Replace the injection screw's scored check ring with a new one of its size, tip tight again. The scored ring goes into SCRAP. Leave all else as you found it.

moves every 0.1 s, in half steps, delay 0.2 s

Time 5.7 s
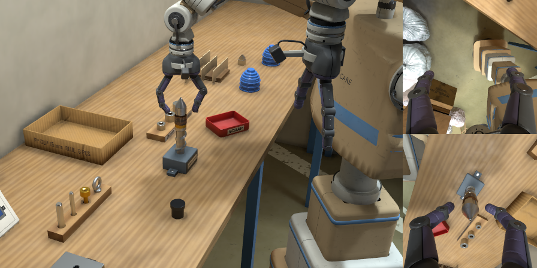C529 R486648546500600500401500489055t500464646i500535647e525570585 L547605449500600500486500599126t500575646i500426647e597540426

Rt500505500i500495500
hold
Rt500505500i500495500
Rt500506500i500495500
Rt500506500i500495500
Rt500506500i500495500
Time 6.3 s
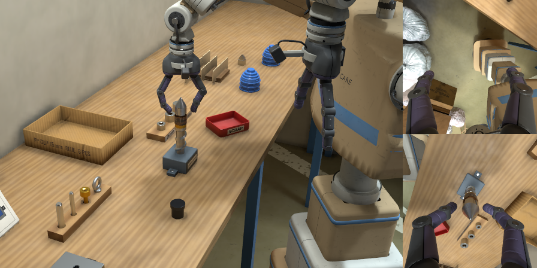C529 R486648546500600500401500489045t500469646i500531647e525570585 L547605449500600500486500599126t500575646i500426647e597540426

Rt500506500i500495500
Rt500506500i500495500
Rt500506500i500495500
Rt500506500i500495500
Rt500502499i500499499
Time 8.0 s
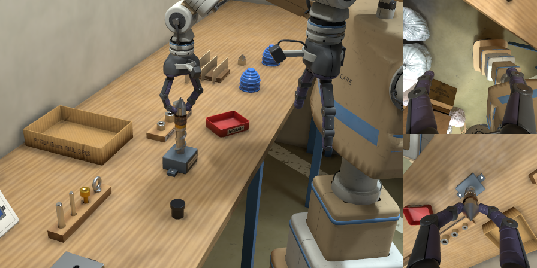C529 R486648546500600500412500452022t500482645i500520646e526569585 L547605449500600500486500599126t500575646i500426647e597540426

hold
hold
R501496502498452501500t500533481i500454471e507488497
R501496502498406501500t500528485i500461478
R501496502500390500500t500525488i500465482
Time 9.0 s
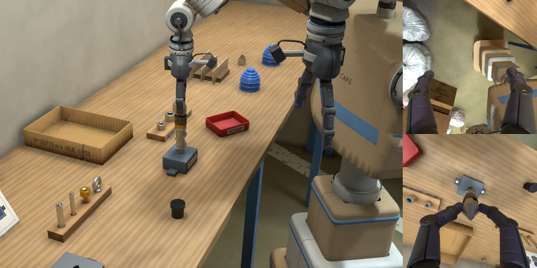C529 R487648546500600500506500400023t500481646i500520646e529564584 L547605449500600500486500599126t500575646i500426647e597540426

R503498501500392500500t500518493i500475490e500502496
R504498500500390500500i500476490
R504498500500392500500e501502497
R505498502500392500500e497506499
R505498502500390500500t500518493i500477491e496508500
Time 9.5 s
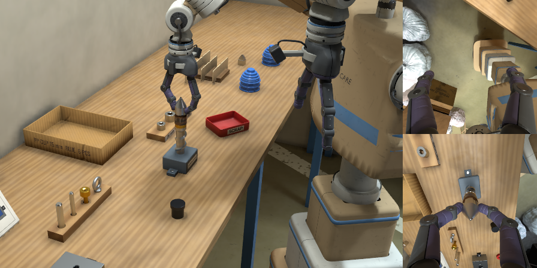C529 R487648546500600500589500454023t500481646i500520646e529563584 L547605449500600500486500599126t500575646i500426647e597540426

R505498502500390500500
R505498502500390500500e499504498
R506498504500392500500t500517493
R506498504499392498500e498504496
R506498504500390500500e496506495
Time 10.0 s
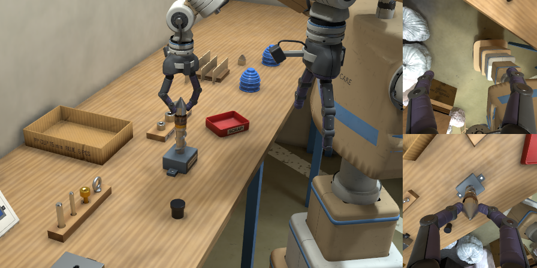C529 R487648546500600500585500553023t500481646i500520646e529563584 L547605449500600500486500599126t500575646i500426647e597540426

R506498504500390500500e497504497
R504498505500390500500e498504494
R504498505500392500500e498506494
R504498505500392500500e499504494
R504498505500394500500
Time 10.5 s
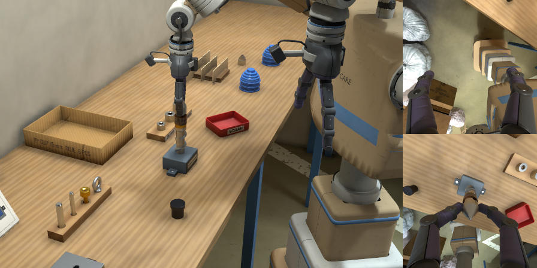C529 R487648547500600500496500600023t500481646i500520646e529563584 L547605449500600500486500599126t500575646i500426647e597540426

R504498505500400500500
R502498506500436500500
hold
hold
R502498506500500500500
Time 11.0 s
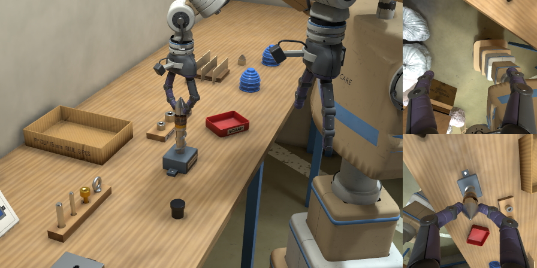C529 R486647546500600500426500568023t500481646i500520646e531561584 L547605449500600500486500599126t500575646i500426647e597540426

hold
hold
R502498506500504500500t500513495i500483494
R502498506500506500500t500505499i500494499
R502498506500512500500t500499500i500501500
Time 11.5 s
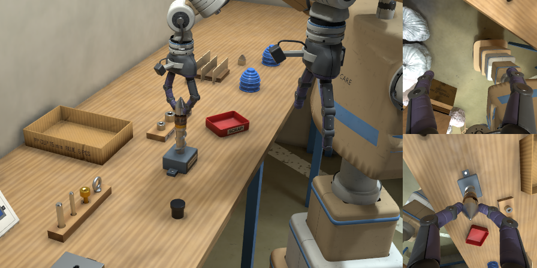C529 R486647547500600500426500567023t500481646i500520646e531561584 L547605449500600500486500599126t500575646i500426647e597540426

R502498506500522500500t500497500i500503500
R503498503500556500500t500496500i500505500
R503498501500590500500t500492499i500508500
R503498501502604499500i500505500
R503498501502608499500t500496500i500502500
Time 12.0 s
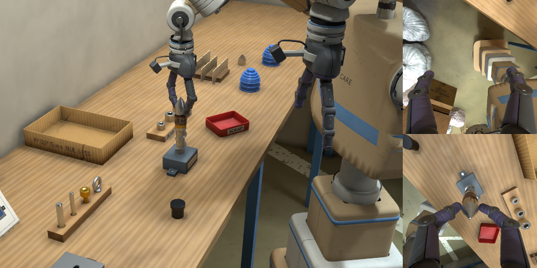C529 R487647547500600500451500587032t500476646i500524646e530562584 L547605449500600500486500599126t500575646i500426647e597540426

R503498503500608500500
R503498503501606502500t500501500
R503498503500604500500
R503500503500604500500e498506494
R503500503500608500500e501500493
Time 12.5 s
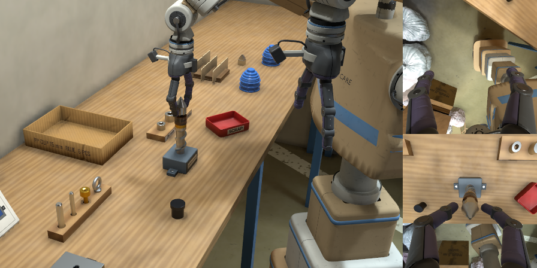C529 R487647546500600500549500587041t500471646i500528646e527567585 L547605449500600500486500599126t500575646i500426647e597540426

R503498503500608500500e501500493
R503496503500606500500
R503496503500606500500e499502494
R502498504500608500500e501500493
R503498503500606500500e501500493
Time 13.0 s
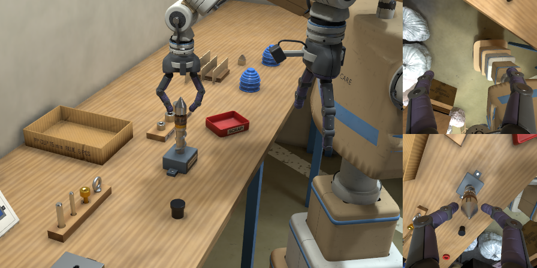C529 R488647546500600500600500504040t500472646i500528646e526568585 L547605449500600500486500599126t500575646i500426647e597540426

R503498503500608500500e500502496
R503498503500608500500e500504496
R503498503500608500500e500504496
R503498503500608500500e500502496
R502498504500608500500e501502497
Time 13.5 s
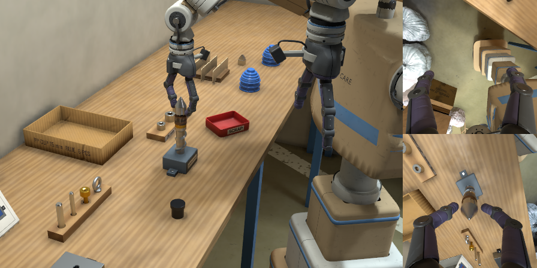C529 R487648545500600500556500417040t500472646i500528646e526568584 L547605449500600500486500599126t500575646i500426647e597540426

R503498503500606500500
R503498503498608501500e497504499
R502498504498606501500e500498500
R502498504500608500500e502500495
R503498503500608500500e499504494
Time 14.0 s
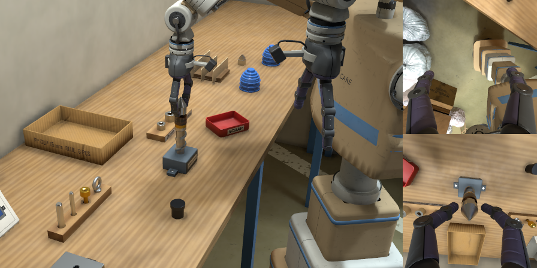C529 R486648545500600500458500409040t500472646i500528646e526568584 L547605449500600500486500599126t500575646i500426647e597540426

R503498503500608500500e497508497
R503498503500598500500
R503498503500560500500
R503498503498520501500
hold
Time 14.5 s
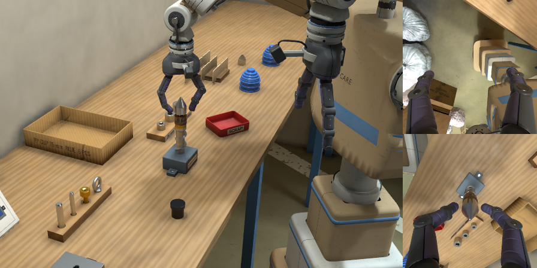C529 R486648546500600500402500482040t500472646i500528646e526569584 L547605449500600500486500599126t500575646i500426647e597540426

hold
Rt500505500i500495500
hold
Ri500495500
Rt500504500i500495500
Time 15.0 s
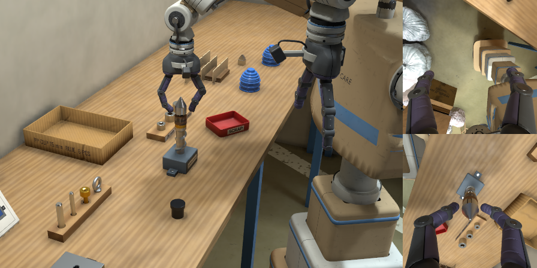C529 R486647546500600500401500486035t500474646i500526647e525570585 L547605449500600500486500599126t500575646i500426647e597540426

Rt500504500i500495500
Rt500504500i500499500
Rt500501500i500499500
Rt500506498i500490497
Rt500512496i500480493
Rt500516494i500475490
R503498503500492500500i500476490
R503498503500454500500t500516494i500475490
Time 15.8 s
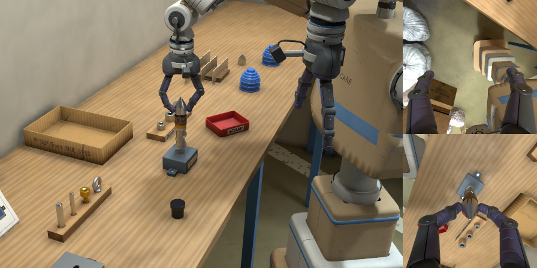C529 R486647546500600500401500486025t500480646i500521647e525570585 L547605449500600500486500599126t500575646i500426647e597540426

R503498503500414500500e511484491
R503498503500394500500
R503496503500390500500
R501496502500390500500
R503498503500390500500
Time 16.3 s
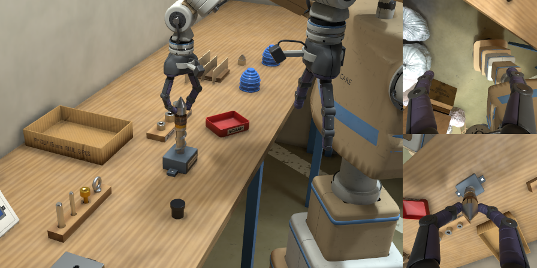C529 R486647546500600500423500436023t500480646i500520646e527567584 L547605449500600500486500599126t500575646i500426647e597540426

R503496503498392501500e501496497
R501496502498392501500
R501498502500392500500e500502496
R503496501500392500500e498508494
R503498501500390500500
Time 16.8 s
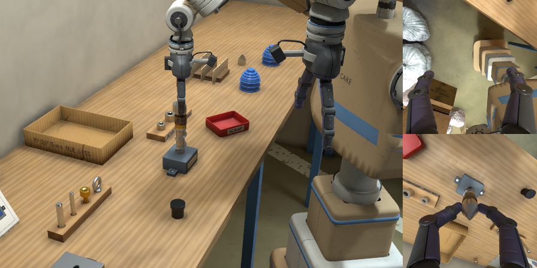C529 R487647545500600499517499401023t500480646i500519646e529563584 L547605449500600500486500599126t500575646i500426647e597540426

R503498501500392500500e501502497
R503496501500392500500
R503498501500390500500e499504498
R503498501498390501500e496506500
R503496501498390501500e496506500
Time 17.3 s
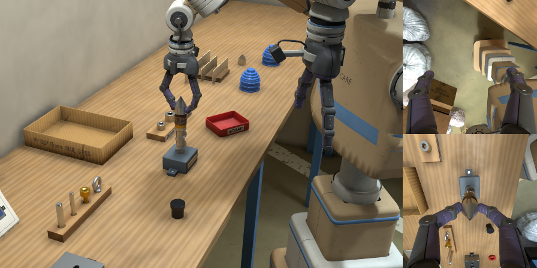C529 R487647546501600500593499463023t500480646i500520646e529563583 L547605449500600500486500599126t500575646i500426647e597540426

R504496500500394500500
R504498500500390500500e500504496
R504498500500392500500
R504498500500392500500e499504498
R505498502500392500500e496508500
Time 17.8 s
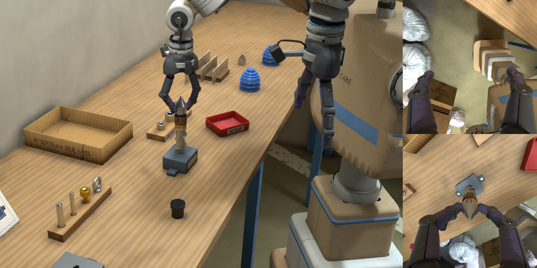C529 R487647546501600500579499562023t500480646i500520646e529563584 L547605449500600500486500599126t500575646i500426647e597540426

R505498502500390500500e497504499
R505498502500390500500e499502498
R505496502500392500500e498504496
R505498502499390498500
R505498502499400498500e500500496
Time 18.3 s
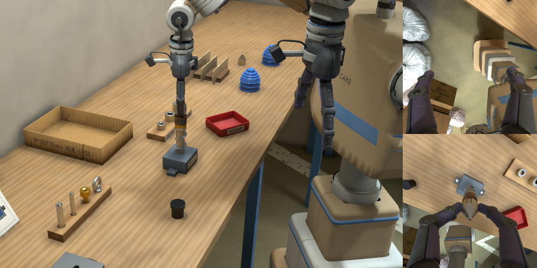C529 R487647547500600501487499599023t500480646i500520646e529563584 L547605449500600500486500599126t500575646i500426647e597540426

R503498503500436500500
R503498503
hold
R503498503500500500500
hold
